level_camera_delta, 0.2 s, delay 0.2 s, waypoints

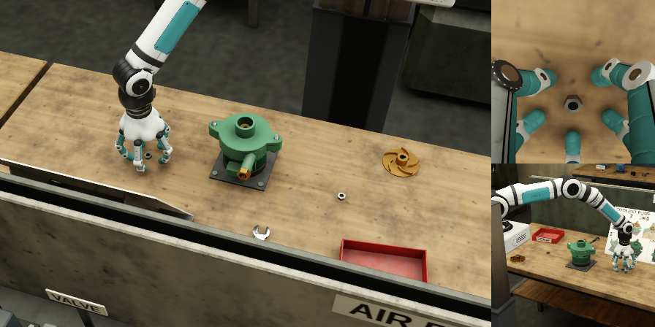R -238 1075 944, 0 100 0, 47 0 -88, 65, tips 0 -40 147, 39 -13 147, 23 32 147, -25 34 146, -38 -12 147. Base. Camera 1090, 1 76 65, 100 -1 0

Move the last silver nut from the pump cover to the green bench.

R499478501500500500498t500501500i498500500m500499500r502497500l501500501 B500500500
